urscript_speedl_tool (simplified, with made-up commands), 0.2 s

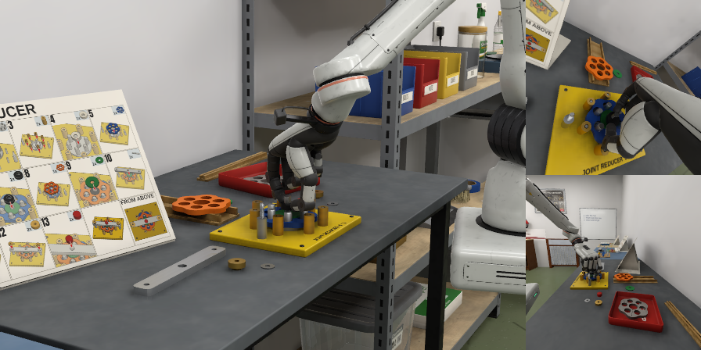R 54 456 1592, 0 100 0, -47 1 88, 15, tips 25 41 154, 25 91 156, 9 63 89, -14 61 79, -31 59 72. Base. Camera 501, 0 24 97, 100 0 0

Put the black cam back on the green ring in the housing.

speedl(in_tool([0.001, 0.001, 0.011, 0.00, 0.00, 0.00]), a=5)
rq_move(255)
set_thumb([0.000, 0.000, 0.000])
set_index([0.000, 0.000, 0.000])
set_middle([0.000, 0.000, 0.000])
set_ring([0.000, 0.000, 0.000])
set_little([0.000, 0.000, 0.000])
set_base([0.000, 0.000, 0.00])
